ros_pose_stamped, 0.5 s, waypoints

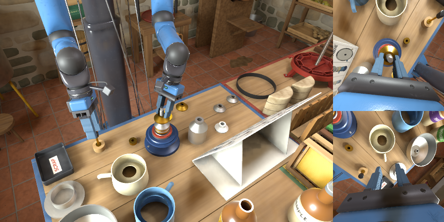R 455 -253 223, 34 -3 -94, 82 -48 31, 39. L 448 6 169, 11 -31 -94, -94 -33 0, 28. Base. Camera 987 -316 776, -61 38 -69, 52 85 1
right_pose: {position: {x: 0.4550, y: -0.2529, z: 0.2225}, orientation: {x: 0.850, y: 0.498, z: 0.140, w: 0.102}}
right_gripper: {position: 0.0385}
left_pose: {position: {x: 0.4476, y: 0.0057, z: 0.1694}, orientation: {x: 0.805, y: -0.568, z: 0.137, w: 0.098}}
left_gripper: {position: 0.0284}
base: {forward: 0.0000, left: 0.0000, turn_left: 0.000}

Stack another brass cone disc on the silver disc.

right_pose: {position: {x: 0.4549, y: -0.2527, z: 0.2227}, orientation: {x: 0.850, y: 0.498, z: 0.140, w: 0.102}}
left_pose: {position: {x: 0.4481, y: 0.0056, z: 0.1418}, orientation: {x: 0.805, y: -0.568, z: 0.139, w: 0.097}}
left_gripper: {position: 0.0394}
base: {forward: 0.0002, left: -0.0002, turn_left: 0.000}
